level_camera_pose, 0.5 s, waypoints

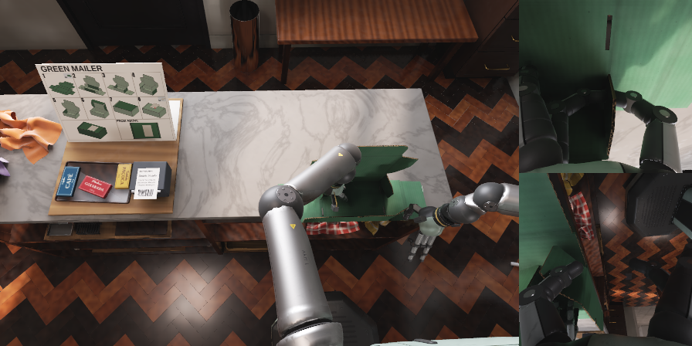R 513 1048 251, -25 97 0, 1 0 -100, 59, tips 0 -39 137, 23 101 131, 0 38 138, -23 101 131. L 234 1072 388, -7 100 6, -100 -7 -2, 0, tips 0 12 128, 23 -89 140, 0 -4 130, -23 -86 142. Base. Camera 1940, 1 92 40, 100 -1 0
R628762313475597500501500400059t500500500i500500500m500500500r500500500 L558768347493600506400493498000t500500500i500500500m500500500r500500500 B500500500

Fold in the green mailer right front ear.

R616760322476597500502500400060t500499500i500503497m500499500r500502498 L558771346488599506401488498000t500485490i500505503m500525480r500497498
